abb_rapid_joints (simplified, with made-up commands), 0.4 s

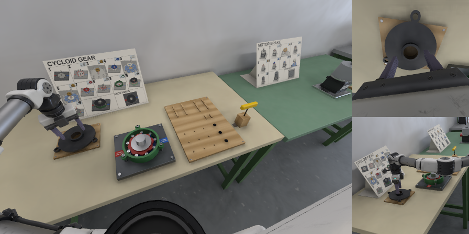R joints -69 97 90 83 83 91 -35, 759 265 50, 0 0 -100, 35 -94 0, 69. Torso joints 605. Base. Camera 246 -27 535, 66 -24 -72, -34 -94 0
MoveAbsJ [-68.9,96.5,89.8,83.2,83.3,91.0,-34.7], v10, fine, tool0;
g_MoveTo 69.2;
Set_torso [605.2];
Set_base [0.0,0.0,0.0];

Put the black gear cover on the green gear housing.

MoveAbsJ [-68.7,96.1,90.2,83.3,83.6,90.5,-34.8], v10, fine, tool0;
